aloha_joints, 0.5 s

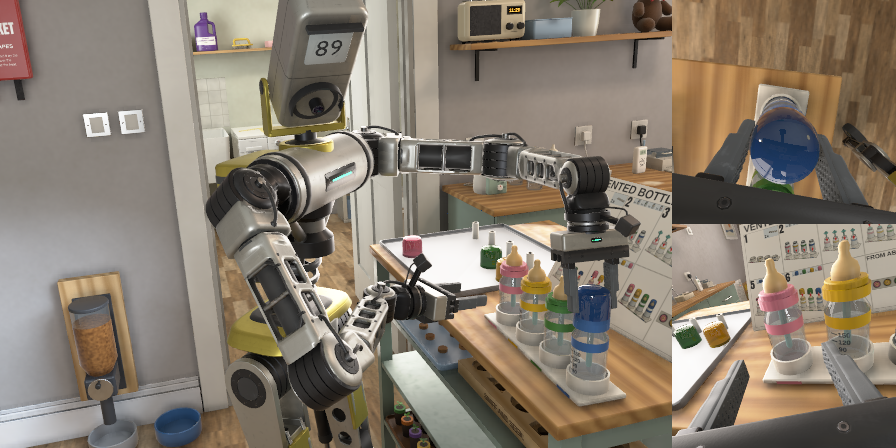R joints 43 22 -101 119 -42 -47 -96, 309 137 99, 56 81 -14, 82 -57 0, 70. L joints 87 16 -83 71 -95 83 0, 551 30 163, 12 -17 -98, -81 -59 0, 55. Torso joints 487. Base. Camera 647 -977 598, -47 83 -28, 88 48 -6
[1.515, 0.283, -1.454, 1.236, -1.659, 1.440, 0.006, 0.50, 0.750, 0.384, -1.765, 2.077, -0.735, -0.824, -1.677, 0.64, 0.487, 0.000, 0.000, 0.000]

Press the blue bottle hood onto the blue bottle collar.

[1.506, 0.283, -1.459, 1.240, -1.665, 1.431, 0.008, 0.67, 0.749, 0.384, -1.765, 2.077, -0.735, -0.823, -1.676, 0.64, 0.487, 0.000, 0.000, 0.000]
